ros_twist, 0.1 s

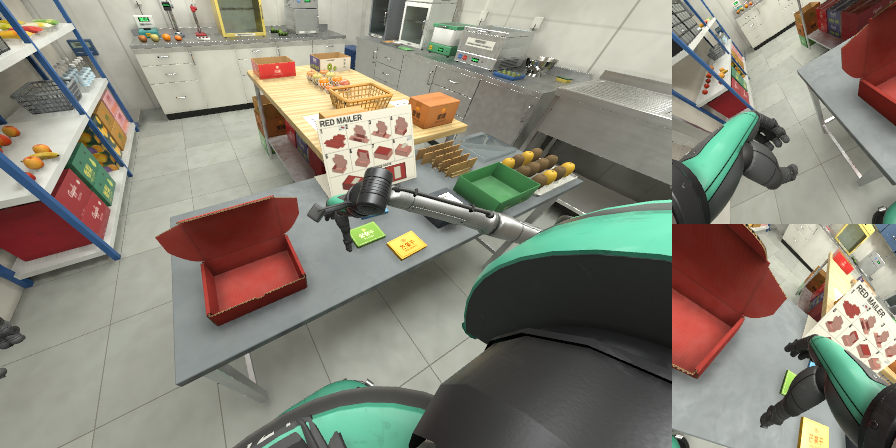R 430 -232 154, -3 -1 -100, 100 -3 -3, 96, tips 15 -12 123, 21 106 124, 4 106 126, -13 107 121, -28 104 102. L 411 371 182, -2 -19 -98, -100 0 2, 36, tips 15 -21 124, 21 -72 125, 4 -73 125, -13 -73 122, -27 -75 110. Base. Head -28 44. Camera 98 -38 589, 60 -33 -73, -46 -89 3

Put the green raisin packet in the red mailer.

right_twist: {linear: {x: 0.073, y: -0.162, z: -0.070}, angular: {x: 0.00, y: 0.00, z: 0.00}}
right_gripper: {position: 0.096}
right_thumb: {thumb_x: 0.000, thumb_y: 0.000, thumb_z: 0.000}
right_index: {index_x: 0.000, index_y: 0.000, index_z: 0.000}
right_middle: {middle_x: 0.000, middle_y: 0.000, middle_z: 0.000}
right_ring: {ring_x: 0.000, ring_y: 0.000, ring_z: 0.000}
right_little: {little_x: 0.000, little_y: 0.000, little_z: 0.000}
left_twist: {linear: {x: 0.000, y: 0.000, z: 0.000}, angular: {x: 0.00, y: 0.00, z: 0.00}}
left_gripper: {position: 0.036}
left_thumb: {thumb_x: 0.000, thumb_y: 0.000, thumb_z: 0.000}
left_index: {index_x: 0.000, index_y: 0.000, index_z: 0.000}
left_middle: {middle_x: 0.000, middle_y: 0.000, middle_z: 0.000}
left_ring: {ring_x: 0.000, ring_y: 0.000, ring_z: 0.000}
left_little: {little_x: 0.000, little_y: 0.000, little_z: 0.000}
cmd_vel: {linear: {x: 0.000, y: 0.000}, angular: {z: 0.00}}
head: {pan: 0.00, tilt: 0.00}
